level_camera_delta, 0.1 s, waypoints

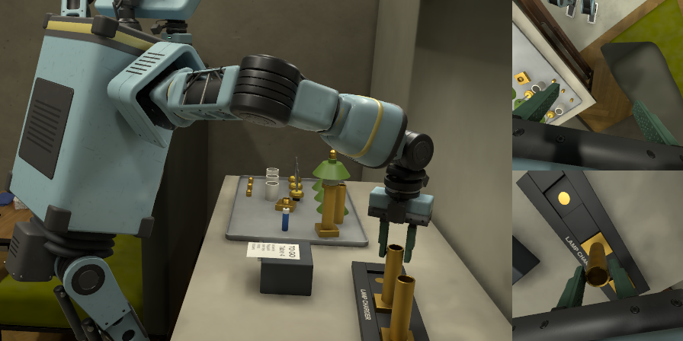R 287 424 921, 1 100 0, 89 -1 -45, 37. L -246 170 1667, 0 100 0, -64 0 77, 110. Base. Camera 1382, 1 28 96, 100 -4 0

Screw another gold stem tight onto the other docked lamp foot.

R499500499500501500491 L500500500 B500500500
